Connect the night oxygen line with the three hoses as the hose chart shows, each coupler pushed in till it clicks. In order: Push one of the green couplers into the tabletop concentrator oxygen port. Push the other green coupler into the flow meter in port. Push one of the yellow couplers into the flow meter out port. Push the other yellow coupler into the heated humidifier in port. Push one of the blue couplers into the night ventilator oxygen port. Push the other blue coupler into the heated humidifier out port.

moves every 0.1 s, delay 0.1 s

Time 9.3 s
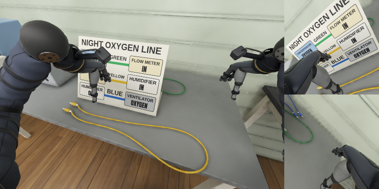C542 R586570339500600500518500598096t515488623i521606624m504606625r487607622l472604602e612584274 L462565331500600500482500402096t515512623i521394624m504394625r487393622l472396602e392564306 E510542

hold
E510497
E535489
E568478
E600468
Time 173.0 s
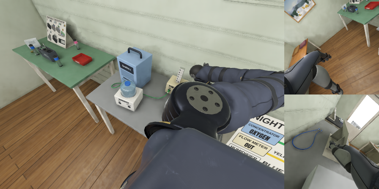C550 R604636354521598499578483440005t556592583i519613621m504610625r484618616l462610596e603557306 L389565235500600500584500446096t515512623i521394624m504394625r487393622l472396602e387563160 E442550

Rt473468494i500469497m502475462r505459452l511452459
Rt484481494m501496485l507486467
Rt493492498i500496499m500499494
Rt496495498i500496499m500500495r500500495l501500496
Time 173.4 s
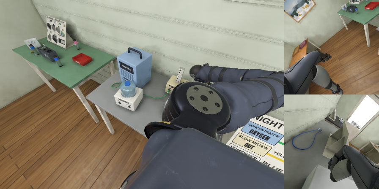C550 R604636354521598499578483440000t526550583i517554626m506544580r490540574l476538568e603557306 L389565235500600500584500446096t515512623i521394624m504394625r487393622l472396602e387563160 E442550

R501499501501499502500i500496499r500501495
R502497503501497505500i501497499e502492496
R502496505502494508500r500500499l500501499e503485494
R502495507504492511500i500499500
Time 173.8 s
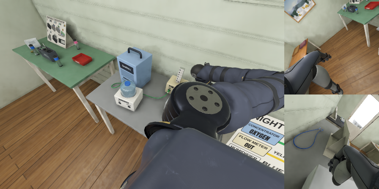C550 R604635355517598500580486441000t521544580i517549625m506544574r490540566l478538560e603556305 L389565235500600500584500446096t515512623i521394624m504394625r487393622l472396602e387563160 E442550

R503495509504492512500i500499500
R503495509504492512500i500499500
R502496510504491512500
R502497510504491512500
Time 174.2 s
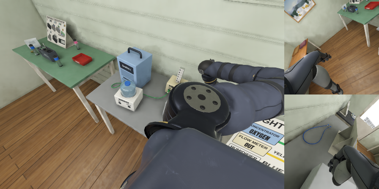C550 R604633358502600506586501449000t521544580i517548625m506544574r490540566l478539559e605552299 L389565235500600500584500446096t515512623i521394624m504394625r487393622l472396602e387563160 E442550

R502498510504492512500e502496490
R501499510504492512500e502491493
R501499510504491512500e501488495
R501498511504491513500e500490496
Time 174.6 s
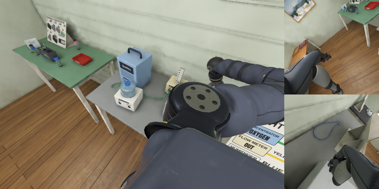C550 R604632363481597511590522463000t521544580i517547624m506544574r490540566l478539559e606550294 L389565235500600500584500446096t515512623i521394624m504394625r487393622l472396602e387563160 E442550

R501499511504492512500
R500500512504492512500
R500501512504492512500
R500502512504492512500
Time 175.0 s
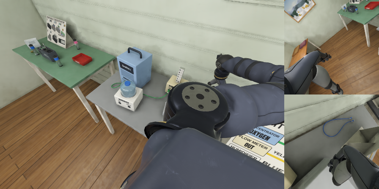C550 R604632368464592513589538475000t521544580i517547624m506544574r490540566l478539559e606549292 L389565235500600500584500446096t515512623i521394624m504394625r487393622l472396602e387563160 E442550

R500502512504492512500
R500502513504491512500
R499503513504491512500
R498506513504492512500
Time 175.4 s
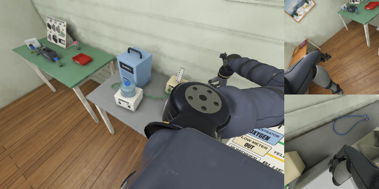C550 R603632374444582512581557491000t521544580i517547624m506544574r490540566l478539559e606555292 L389565235500600500584500446096t515512623i521394624m504394625r487393622l472396602e387563160 E442550

R497510514503492512500
R497514514503492512500
R497517515504492512500
R496518516504492512500
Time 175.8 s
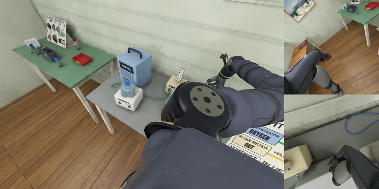C550 R601636380428569508569572503000t521544580i517547624m506544574r490540566l478539559e604564297 L389565235500600500584500446096t515512623i521394624m504394625r487393622l472396602e387563160 E442550

R495519516504491512500
R495521516504491512500
R495519514503493510500
R496515511502495507500
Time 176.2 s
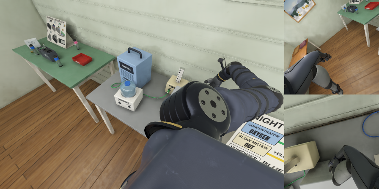C550 R599644386416554501553583516000t521544580i517547624m506544574r490540566l478539559e598575309 L389565235500600500584500446096t515512623i521394624m504394625r487393622l472396602e387563160 E442550

R498508507502497504500
hold
R501500499
hold
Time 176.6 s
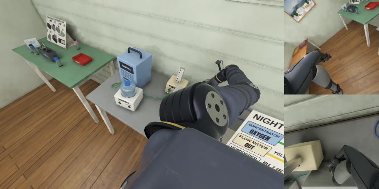C550 R598647389412547498546586521000t521544580i517547624m506544574r490540566l478539559e592579317 L389565235500600500584500446096t515512623i521394624m504394625r487393622l472396602e387563159 E442550

hold
hold
R498505501
R495511500
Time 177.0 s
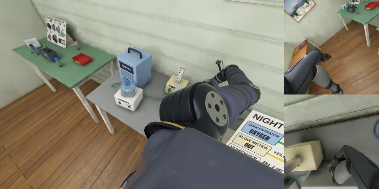C550 R598647389412547498546586521000t521544580i517547624m506544574r490540566l478539559e592579317 L389565235500600500584500446096t515512623i521394624m504394625r487393622l472396602e387563160 E442550

R493516501
R492519501
R490520502
R489521501
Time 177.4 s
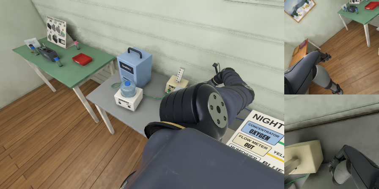C550 R595654390412547498546586521000t521544580i517547624m506544574r490540566l478539559e590583318 L389565235500600500584500446096t515512623i521394624m504394625r487393622l472396602e387563160 E442550

R488521500
R488519500499500500500
R486518501
R485516502e490514500
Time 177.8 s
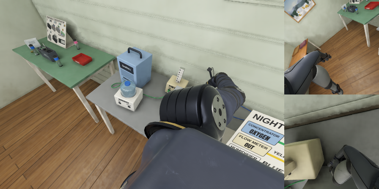C550 R590663390412547498546587521000t521544580i517547624m506544574r490540566l478539559e586588320 L389565235500600500584500446096t515512623i521394624m504394625r487393622l472396602e387563160 E442550

R487513501
R490509501
R495505500
hold
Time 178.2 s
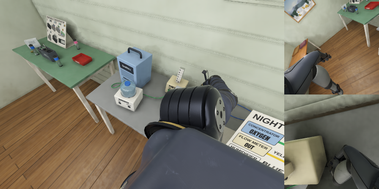C550 R584669391412547498546587521000t521544580i517547624m506544574r490540566l478539559e583592320 L389565235500600500584500446096t515512623i521394624m504394625r487393622l472396602e387563160 E442550

R500500500
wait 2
R499500500
R497500501
R496500501
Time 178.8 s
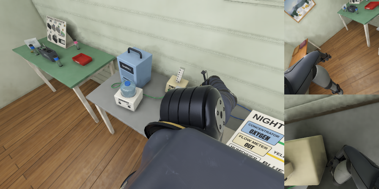C550 R583669391412547498546586521000t521544580i517547624m506544574r490540566l478539559e583593320 L389565235500600500584500446096t515512623i521394624m504394625r487393622l472396602e387563160 E442550

R497499501
R497500501
R497500502
R497500502
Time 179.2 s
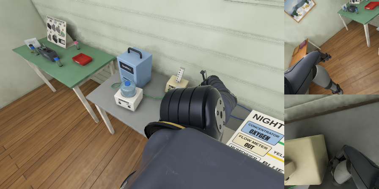C550 R582669392412547498546586521000t521544580i517547624m506544574r490540566l478539559e583593320 L389565235500600500584500446096t515512623i521394624m504394625r487393622l472396602e387563160 E442550

R497499502
R496499502
R496500501
R495500502
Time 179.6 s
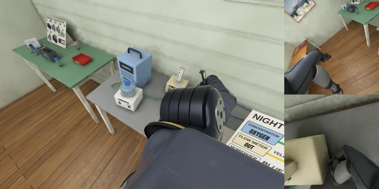C550 R581669392412547498546586520000t521544580i517548625m506544574r490540566l478539559e582593320 L389565235500600500584500446096t515512623i521394624m504394625r487393622l472396602e386563160 E442550

R500500500
Ri500501500
hold
hold
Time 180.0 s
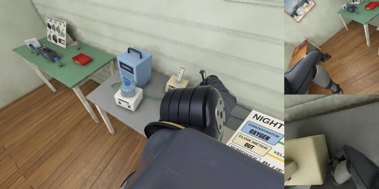C550 R581669392412547498546586520000t521544580i518547624m506544574r490540566l478539559e582593320 L389565235500600500584500446096t515512623i521394624m504394625r487393622l472396602e387563160 E442550

hold
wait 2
R498499501
R497499502i499503501
R496500502
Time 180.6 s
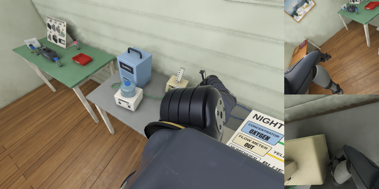C550 R581669392412547498546586520000t521544580i518547624m506544574r490540566l478539559e582593320 L389565235500600500584500446096t515512623i521394624m504394625r487393622l472396602e387563160 E442550

R495500502i499503501
R494500502
R493500503
R492500503
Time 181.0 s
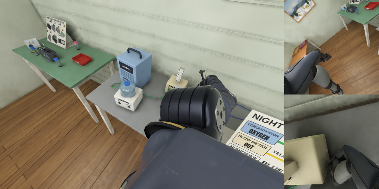C550 R580669393412548498546586520000t521544580i517548625m506544574r490540566l478539559e582593320 L389565235500600500584500446096t515512623i521394624m504394625r487393622l472396602e386563160 E442550

R491500504
R490501505
R489501505
R488500506501499501500
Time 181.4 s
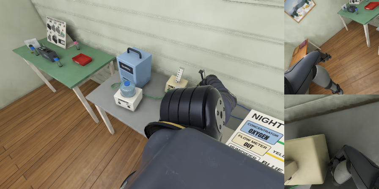C550 R580669393412548498546586520000t521544580i517549625m506544574r490540566l478539559e582593320 L389565235500600500584500446096t515512623i521394624m504394625r487393622l472396602e386563160 E442550

R488500506i500499500
R488500507
hold
R489500507
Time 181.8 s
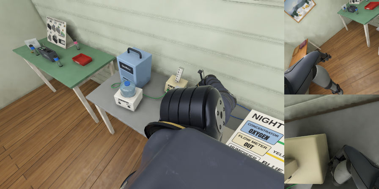C550 R578669393412548497546586520000t521544580i517550625m506544574r490540566l478539559e582594320 L389565235500600500584500446096t515512623i521394624m504394625r487393622l472396602e386563160 E442550

R489499507i500498499
R489499507i500497499
R490499507i500497499
R490500507
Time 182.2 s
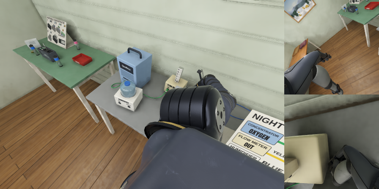C550 R577669393412548497546586520000t521544580i517550625m506544574r490540566l478539559e582594320 L389565235500600500584500446096t515512623i521394624m504394625r487393622l472396602e386563160 E442550

Ri501496499
hold
Ri501496499
R493499506
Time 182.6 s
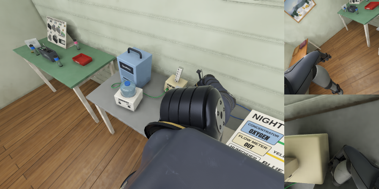C550 R576670394412548497546586520000t521544580i517549625m506544574r490540566l478539559e582594320 L389565235500600500584500446096t515512623i521394624m504394625r487393622l472396602e386563160 E442550

Ri501496499
hold
hold
hold
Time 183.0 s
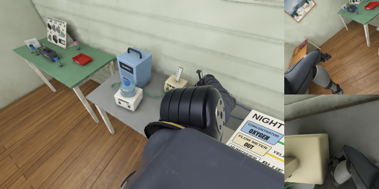C550 R576670394412548497546586520000t521544580i517549625m506544574r490540566l478539559e582594320 L389565235500600500584500446096t515512623i521394624m504394625r487393622l472396602e386563160 E442550

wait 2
R492498507
R490498508
R489498509
R489498509
R489498509
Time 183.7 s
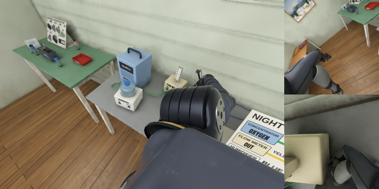C550 R575670394412548497546586520000t521544580i517548625m506544574r490540566l478539559e581594320 L389565235500600500584500446096t515512623i521394624m504394625r487393622l472396602e386563160 E442550

R489498509
R489498509
R489498509
R490498509
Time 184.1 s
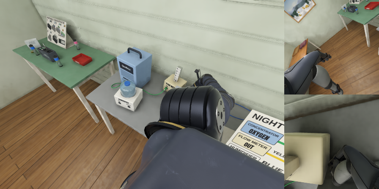C550 R573670395412548497546586520000t521544580i517548624m506544574r490540566l478539559e581595320 L389565235500600500584500446096t515512623i521394624m504394625r487393622l472396602e386563160 E442550

R490498510
R490498510
R490498510
R490498510
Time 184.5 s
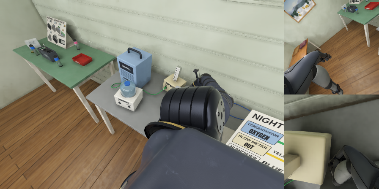C550 R571670396412548497546586520000t521544580i517548624m506544574r490540566l478539559e580595321 L389565235500600500584500446096t515512623i521394624m504394625r487393622l472396602e386563160 E442550

R491498510
R491498510i500498499
R491498510
R491498509i500499499
